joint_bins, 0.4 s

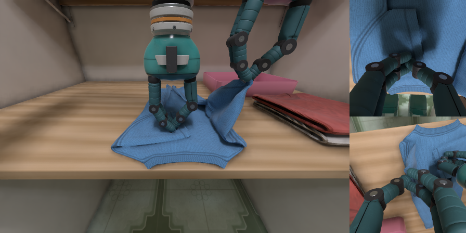R joints 110 68 -69 126 102 -83 -5, 398 -111 924, -1 12 -99, 4 99 12, 0, tips 0 -4 146, 12 7 148, -12 3 146. L joints 118 43 -90 114 -88 74 7, 400 15 825, 0 0 -100, 4 -100 0, 0, tips 0 5 146, 12 -2 147, -12 -2 147. Torso joints 396. Base. Head 2 28. Camera 188 3 950, 88 3 -47, 3 -100 0

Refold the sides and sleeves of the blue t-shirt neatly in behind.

128 128 128 128 128 128 128 0 128 128 128 128 128 128 128 128 128 132 131 132 129 134 132 126 0 128 128 128 128 128 128 128 128 128 128 128 128 128 128 128
